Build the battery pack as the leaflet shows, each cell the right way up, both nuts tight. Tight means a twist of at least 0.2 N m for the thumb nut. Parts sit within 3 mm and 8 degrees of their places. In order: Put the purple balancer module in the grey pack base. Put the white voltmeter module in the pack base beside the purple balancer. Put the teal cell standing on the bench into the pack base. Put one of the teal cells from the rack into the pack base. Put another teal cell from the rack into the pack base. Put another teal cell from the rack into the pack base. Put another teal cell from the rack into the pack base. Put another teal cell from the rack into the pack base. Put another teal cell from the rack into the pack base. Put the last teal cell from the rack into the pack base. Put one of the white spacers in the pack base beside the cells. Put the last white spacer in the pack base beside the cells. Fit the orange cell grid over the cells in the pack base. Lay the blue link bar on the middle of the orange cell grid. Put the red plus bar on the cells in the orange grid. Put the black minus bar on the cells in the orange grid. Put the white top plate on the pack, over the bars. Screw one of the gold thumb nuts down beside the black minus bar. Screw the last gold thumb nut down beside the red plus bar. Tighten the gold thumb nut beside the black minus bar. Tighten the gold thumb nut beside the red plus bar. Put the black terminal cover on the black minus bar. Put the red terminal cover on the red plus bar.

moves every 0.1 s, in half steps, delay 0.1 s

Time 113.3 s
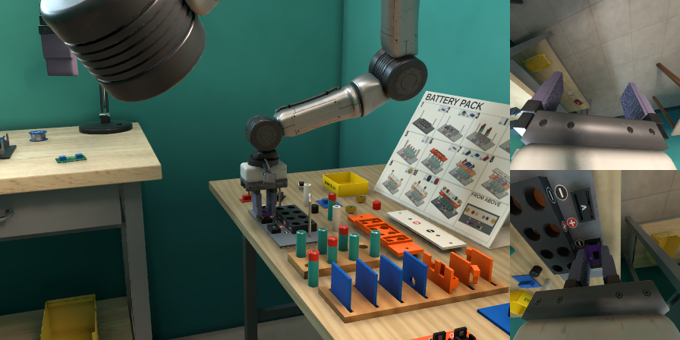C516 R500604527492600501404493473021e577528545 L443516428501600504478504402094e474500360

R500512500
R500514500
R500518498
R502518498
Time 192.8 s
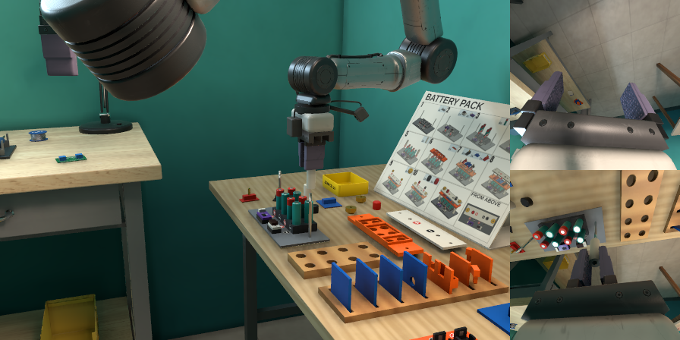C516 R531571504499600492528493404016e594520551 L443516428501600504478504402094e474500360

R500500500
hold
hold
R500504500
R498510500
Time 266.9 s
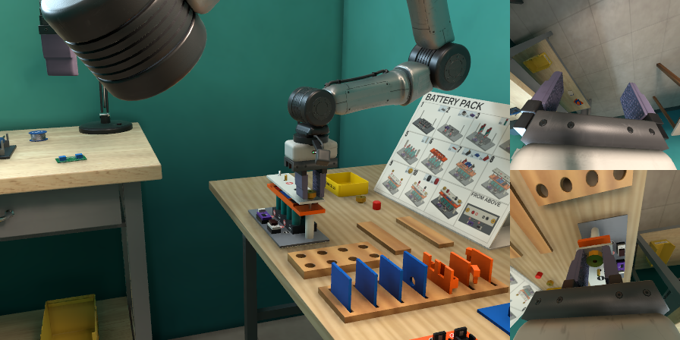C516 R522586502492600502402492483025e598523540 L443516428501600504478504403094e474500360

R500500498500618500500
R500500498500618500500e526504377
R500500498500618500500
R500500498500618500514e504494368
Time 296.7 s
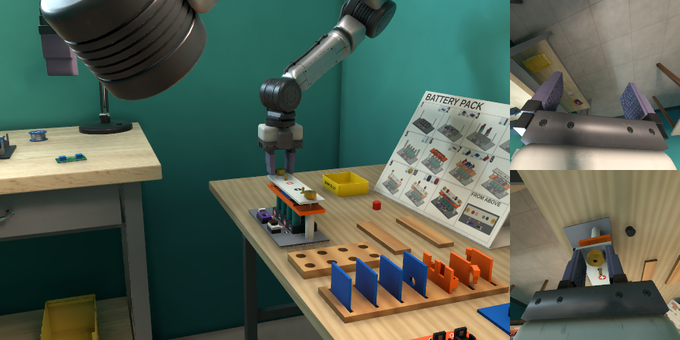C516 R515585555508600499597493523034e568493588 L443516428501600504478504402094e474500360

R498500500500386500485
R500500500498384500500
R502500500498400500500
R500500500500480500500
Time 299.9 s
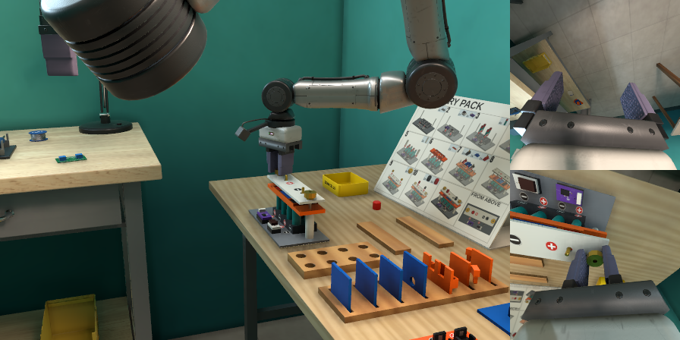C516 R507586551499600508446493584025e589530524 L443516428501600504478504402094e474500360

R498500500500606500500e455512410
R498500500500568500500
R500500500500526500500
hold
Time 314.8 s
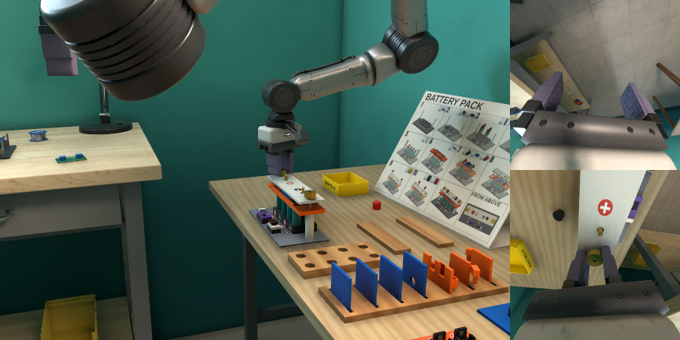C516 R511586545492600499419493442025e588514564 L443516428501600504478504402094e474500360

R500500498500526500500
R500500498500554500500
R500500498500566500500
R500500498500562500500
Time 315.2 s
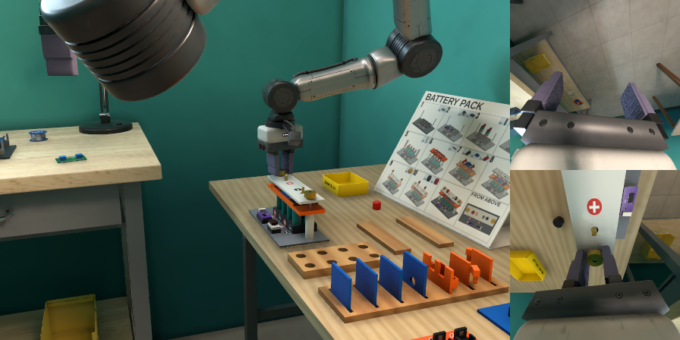C516 R510586545492600501407493463025e590516560 L443516428501600504478504402094e474500360

R500500498500540500500
R500500498500518502500
hold
hold
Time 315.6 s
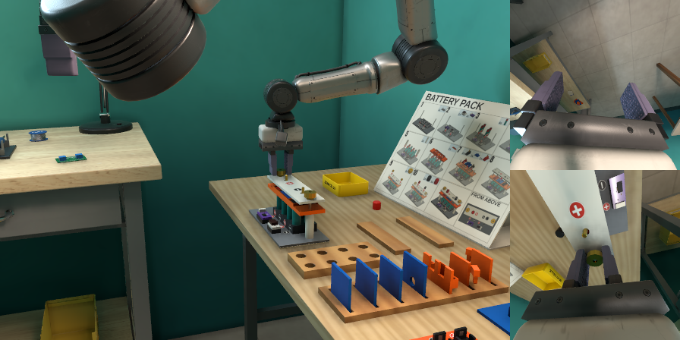C516 R509586546492600503401493486025e591519554 L443516428501600504478504402094e474500360

R500500500500500500514
R500500500500500500510
hold
hold
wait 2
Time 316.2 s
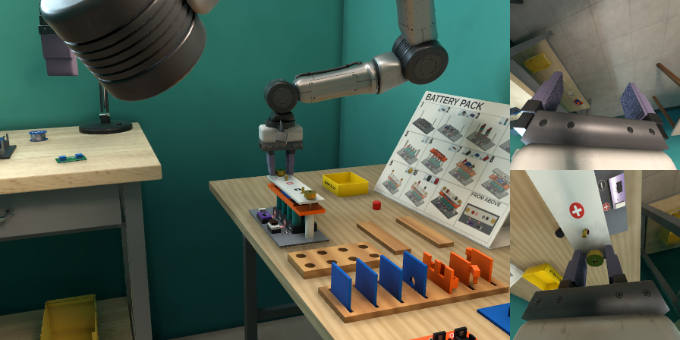C516 R509586546492600503401492486035e591519554 L443516428501600504478504402094e474500360

hold
hold
R498488498
R498472498
R499458496500488500500
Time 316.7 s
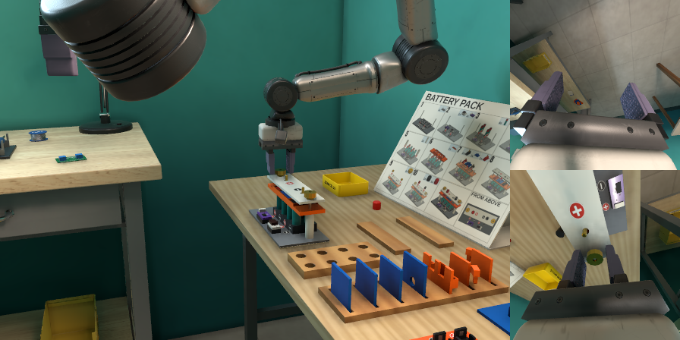C516 R509584545492600503401492486035e591519554 L443516428501600504478504402094e474500360

R502454492500472500504
R505460483500448500500
R509470473500428500500
R510482469498416500500
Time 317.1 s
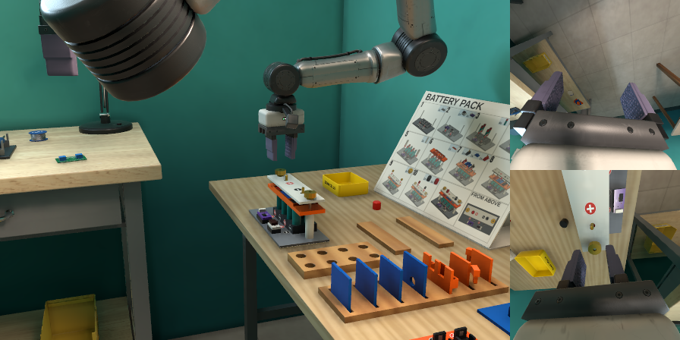C516 R510576543491600501406492466035e592515560 L443516428501600504478504402094e474500360

R510490467498412498500
R510496467500412500500
R509496467500410500500
R510496467500410500500
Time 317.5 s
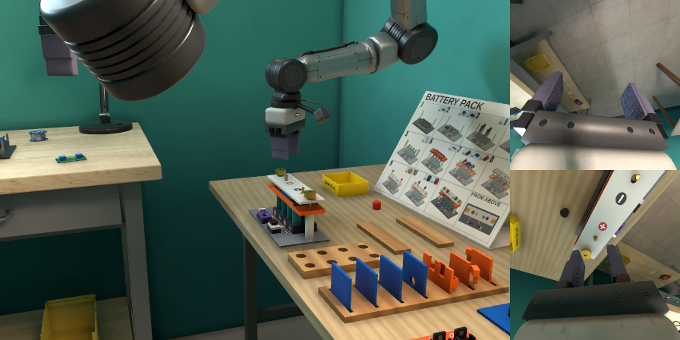C516 R517573535493600495452493413039e589509570 L443516428501600504478504402094e474500360

R509494467500410500500
R509496467500410500500
R509498465498410500500
R509498465498410500500
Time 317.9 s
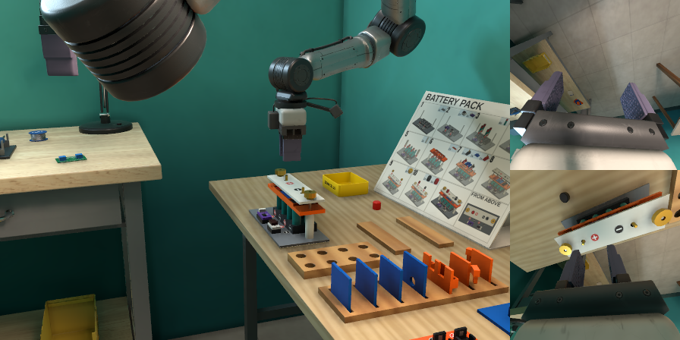C516 R522573530497600493517493402039e584505576 L443516428501600504478504402094e474500360

R510498467500410498500
R510498467500412500500
R511498465500412500500
R510496467500410500500
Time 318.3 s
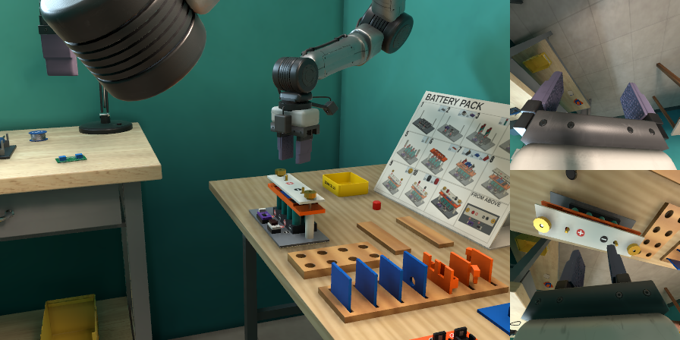C516 R525572526502600492568493427039e577503579 L443516428501600504478504402094e474500360

R510494467500410500500
R510494467500410500500
R510496467500412500500
R510496467500410500500
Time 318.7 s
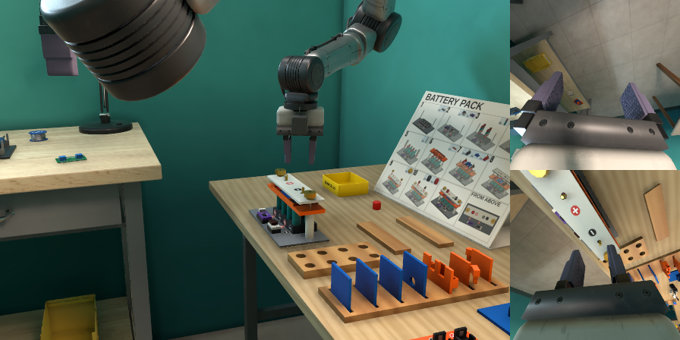C516 R526571523506600496599493485039e571503581 L443516428501600504478504402094e474500360

R510496467500410498500
R509498467500410498500
R509502467498412500500
R508508469498414500500
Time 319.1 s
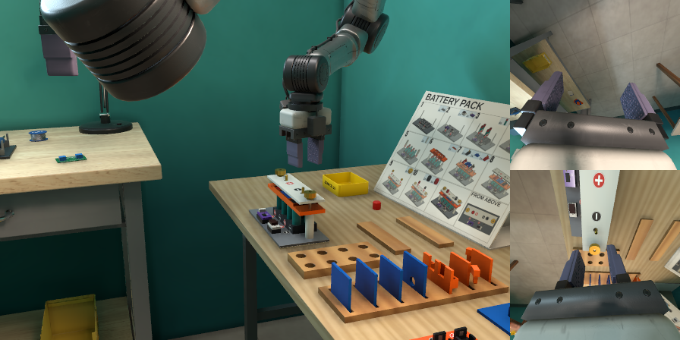C516 R525571517508600502582492556039e564503580 L443516428501600504478504402094e474500360

R509514473500420500500
R504524478500442500500
R503532486500462500500
R503530494500482500500
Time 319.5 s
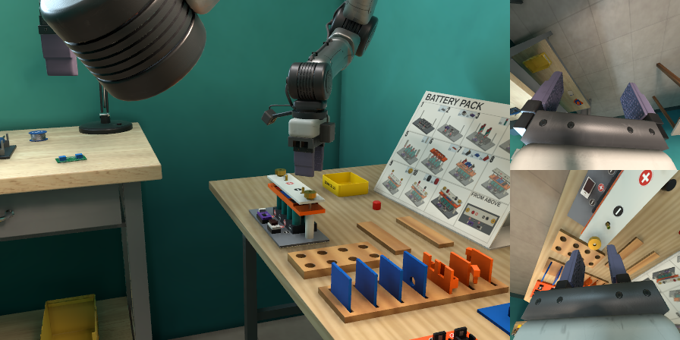C516 R523575512506600505545493589039e557505579 L443516428501600504478504402094e474500360

R502520498
R502514500
R500508500
R500504500
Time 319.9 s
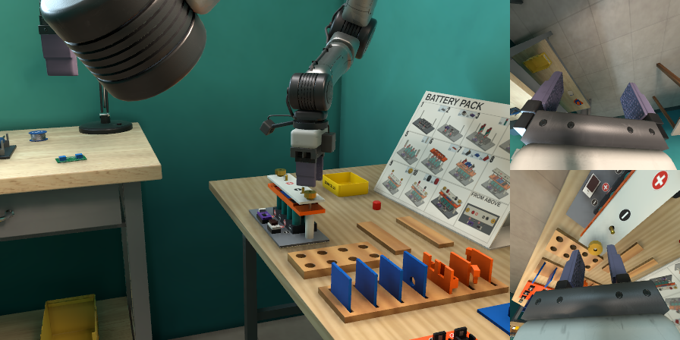C516 R523579511506600505540493591039e556506577 L443516428501600504478504402094e474500360

hold
hold
R500510500
R502522500
R502526500
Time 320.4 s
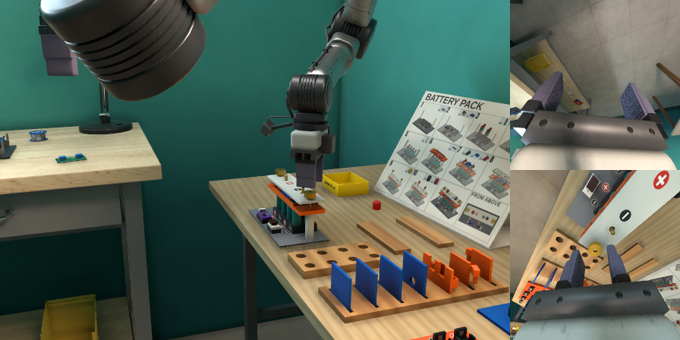C516 R523580511506600505540493591039e557507577 L443516428501600504478504402094e474500360

R500524500500500500461
R498516498
R500510498
hold
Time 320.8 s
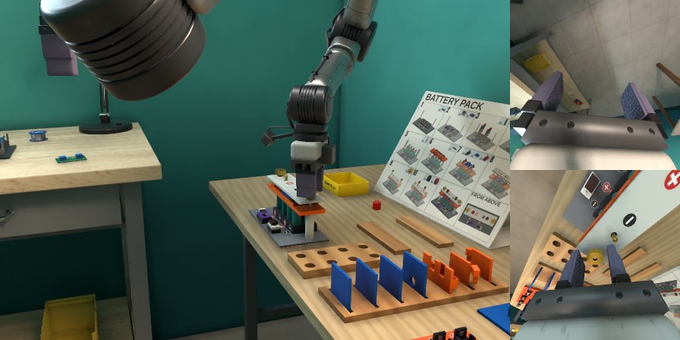C516 R524585511506600505540493591036e557508575 L443516428501600504478504402094e474500360

R500502500500504500500
R500500500500522500500
R500500500500548500500
R500500498500580500500
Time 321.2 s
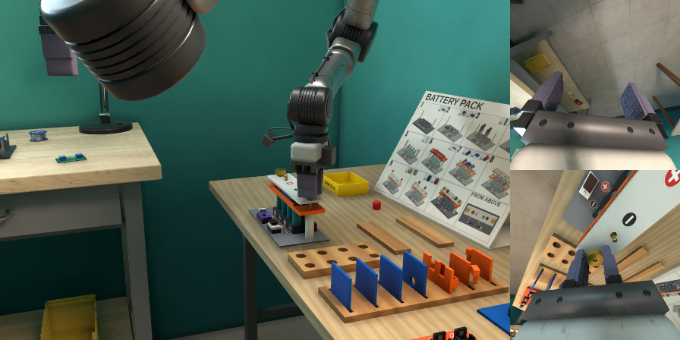C516 R524585511507600505546492588025e558509575 L443516428501600504478504402094e474500360

R500500498500600500500
R500500498500584500500
R500500498500556500500
R498500500500542500500
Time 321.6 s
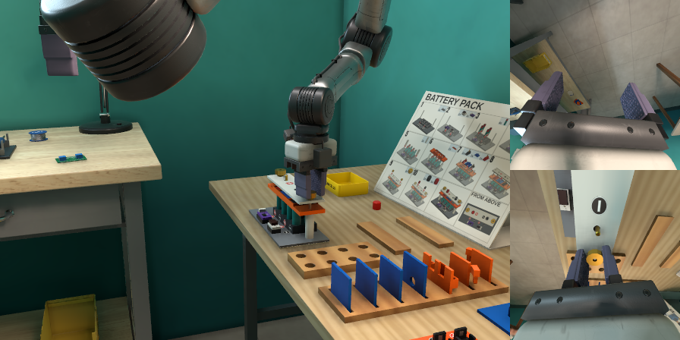C516 R528585511508600500588492546025e565512572 L443516428501600504478504402094e474500360

R498500500500538500500
R500500500500538500500
R500500500500540500500
R500502500500540500500
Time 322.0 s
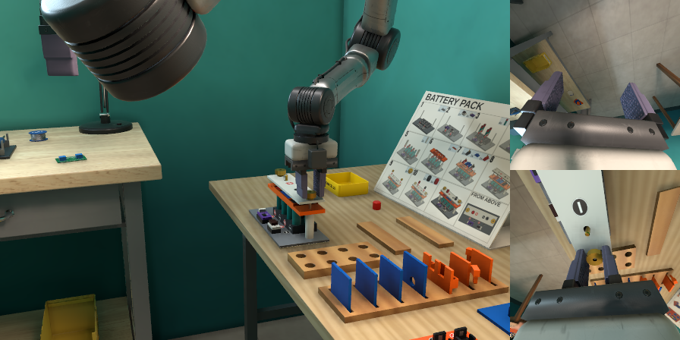C516 R529585510508600498597492522025e569513570 L443516428501600504478504402094e474500360

R500502500500538500500
R500502500500540500500
R500502500500540500500
R500502500500538500500
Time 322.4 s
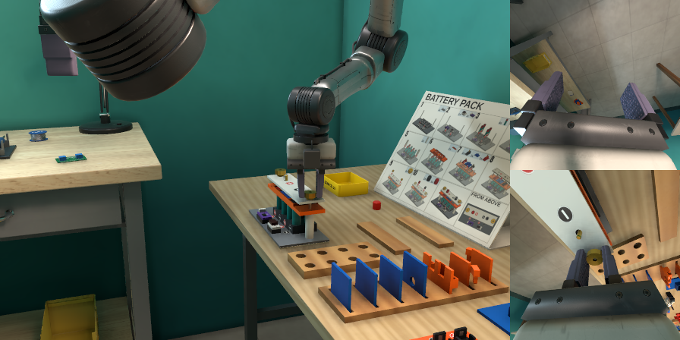C516 R530585509507600496599492489025e573515568 L443516428501600504478504402094e474500360

R500502500500538500500
R500502500500540500500
R500502500500540500500
R500502500500540500500
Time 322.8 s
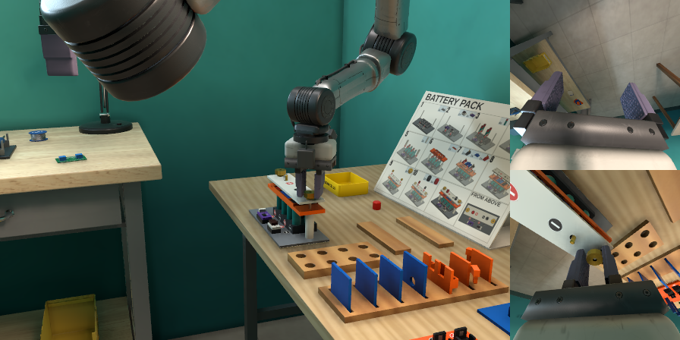C516 R531585508506600494592492462025e577516565 L443516428501600504478504402094e474500360

R500502500500540500500
R500502500500538500500
R500502500500538500500
R500502500500540500500
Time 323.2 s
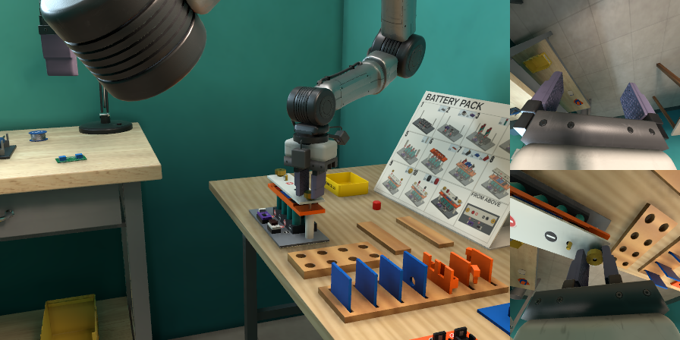C516 R531585506504600492577492437025e581517562 L443516428501600504478504402094e474500360

R500502500500540500500
R500502500500540500500
R500502500500540500500
R500502498500540500500
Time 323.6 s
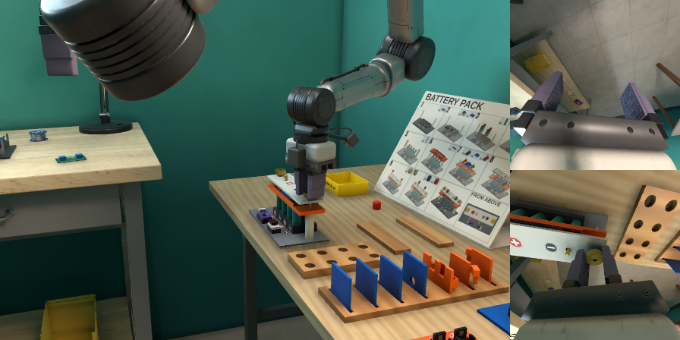C516 R531585505501600492556492418025e586519558 L443516428501600504478504402094e474500360

R500500500500496500500
hold
hold
hold
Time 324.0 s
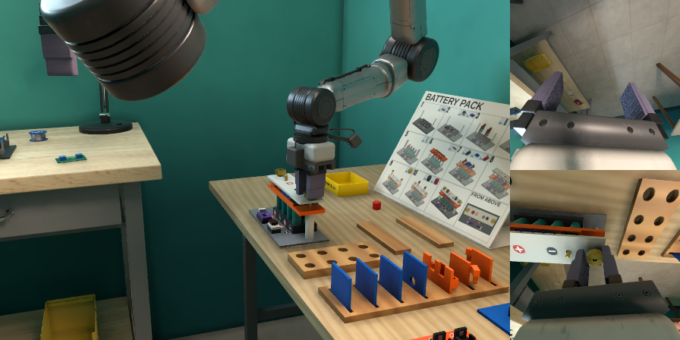C516 R531585505501600492551492414025e587519557 L443516428501600504478504402094e474500360

hold
R500500500500526500500
R500500500500552500500
R500500500500564500500
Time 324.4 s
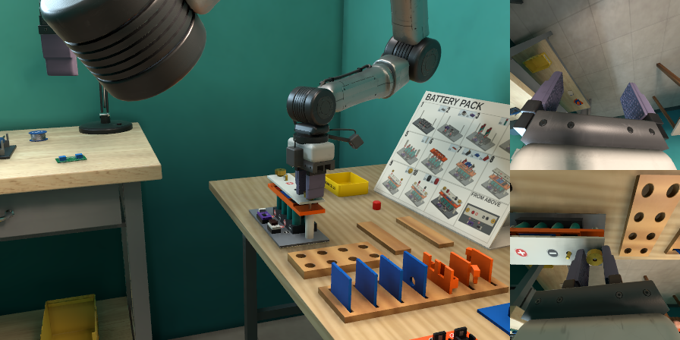C516 R531585504500600492540492409025e588520556 L443516428501600504478504402094e474500360

R500500500500566500500
R500500500500566500500
R500500498500566500500
R498500498500566500500
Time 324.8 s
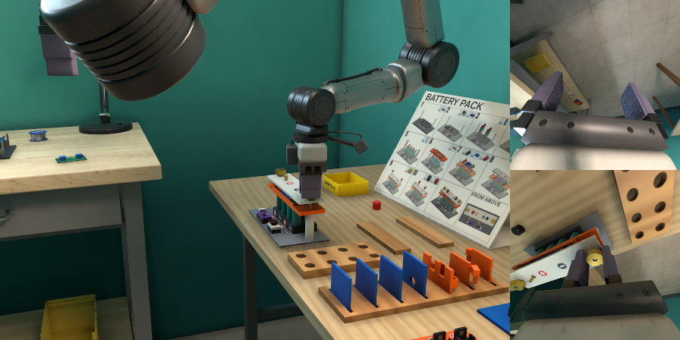C516 R529585502496600493494492400025e594522547 L443516428501600504478504402094e474500360

R498500498500562500500
R498500498500540500500
hold
hold
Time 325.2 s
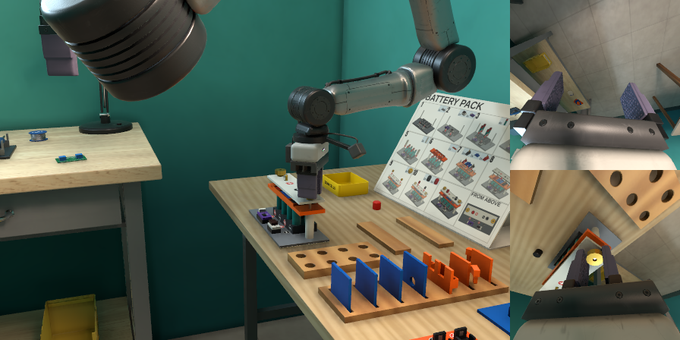C516 R527585501494600495460493409025e599524537 L443516428501600504478504402094e474500360

hold
R498500498500500500514
R498500498500500500510
hold
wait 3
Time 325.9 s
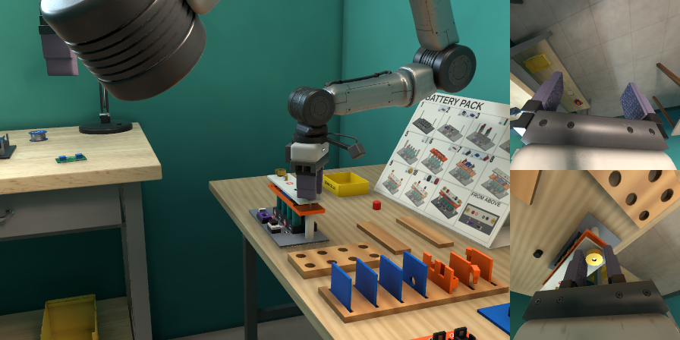C516 R527585501494600495460493409034e599524537 L443516428501600504478504402094e474500360

hold
hold
R500500500500500500465
hold
hold
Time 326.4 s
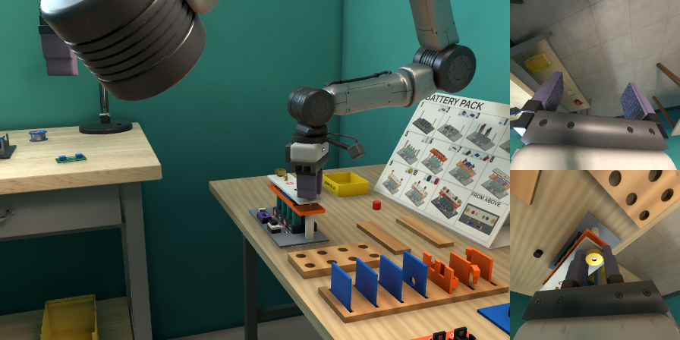C516 R527585501494600495460493409027e599524537 L443516428501600504478504402094e474500360

hold
R498500498500516502500
R498500498500542502500
R500500498498560500500
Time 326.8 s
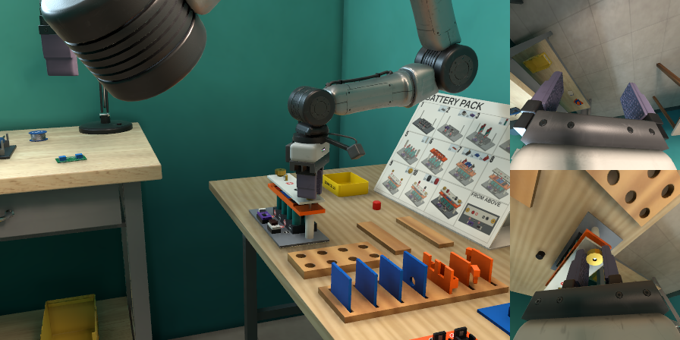C516 R527585501493600496452493412025e600524536 L443516428501600504478504402094e474500360

R500500498498566500500
R500500498500568500500
R501500496500568500500
R498500498500554500500e510502447
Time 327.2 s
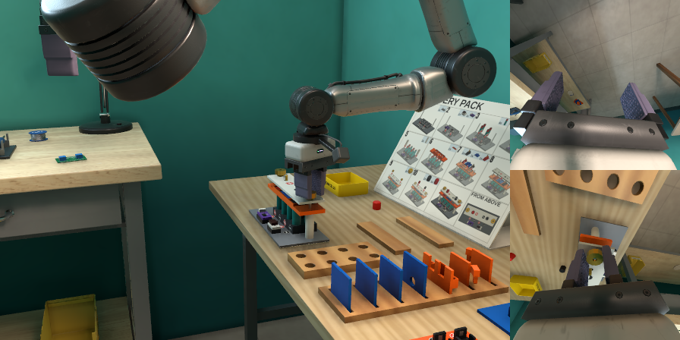C516 R524585501492600499418493444026e604525523 L443516428501600504478504402094e474500360

R498500498500528502500
hold
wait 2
R498500498500500500515
R498500498500500500510
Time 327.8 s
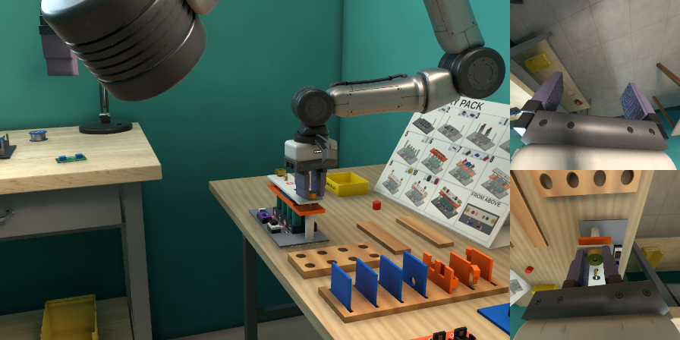C516 R524585501492600500409492459025e606525516 L443516428501600504478504402094e474500360

hold
hold
hold
hold
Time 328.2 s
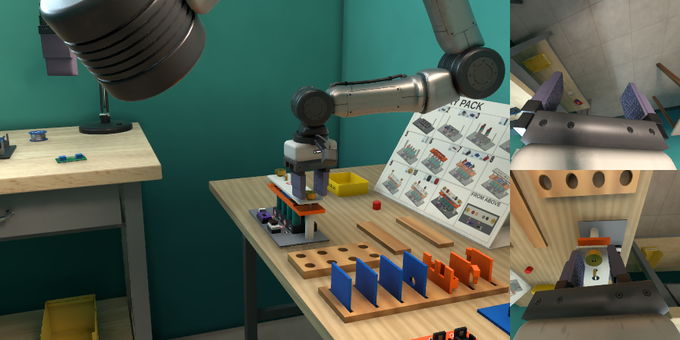C516 R523585501491600500409492459040e605525516 L443516428501600504478504402094e474500360

hold
hold
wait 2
R500488500
R499474504500498500500
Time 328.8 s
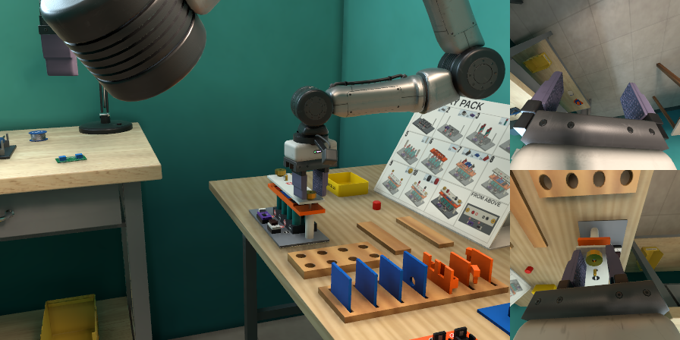C516 R523585501492600500409492459035e605525516 L443516428501600504478504402094e474500360

R497460518500490500500
R491454535500478500504
R483458558500460500500
R475470577500446500500
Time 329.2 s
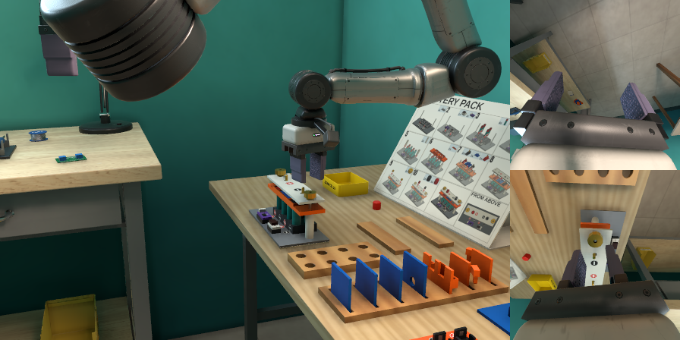C516 R523578504491600500412492452035e606524520 L443516428501600504478504402094e474500360

R472480588500438500500
R472486590500436500500
R472490590500436500500
R474494591500438500500
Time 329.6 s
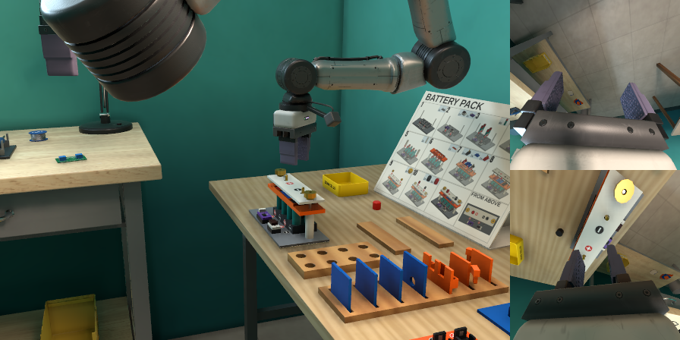C516 R520573521492600496441492420039e599521544 L443516428501600504478504402094e474500360

R475502587500440500500
R474510579500444500500
R480520559500458500500
R489528537500474500500
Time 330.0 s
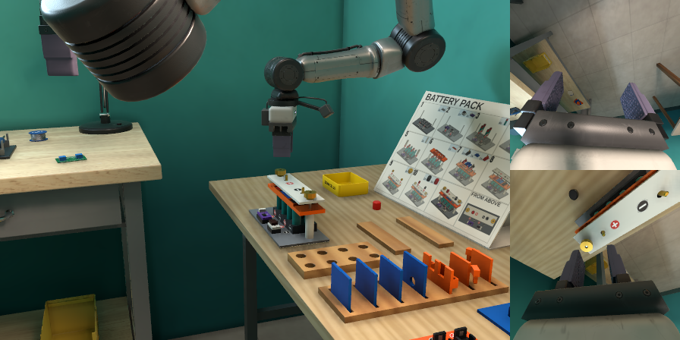C516 R516574542495600493485492401039e592513563 L443516428501600504478504402094e474500360

R497528516500486500500
R499520504
R500512502
R498508500
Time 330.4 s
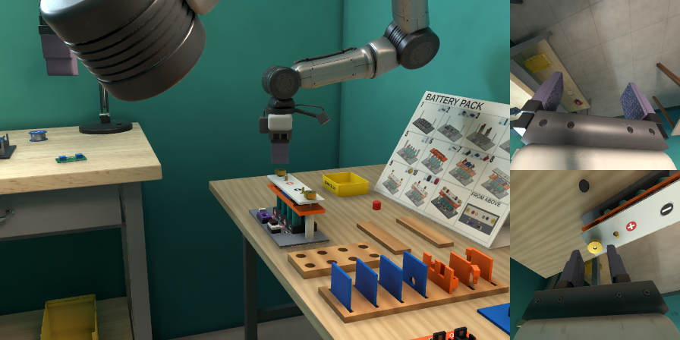C516 R516579546496600493494492400039e590511566 L443516428501600504478504402094e474500360

hold
R500502500
hold
hold
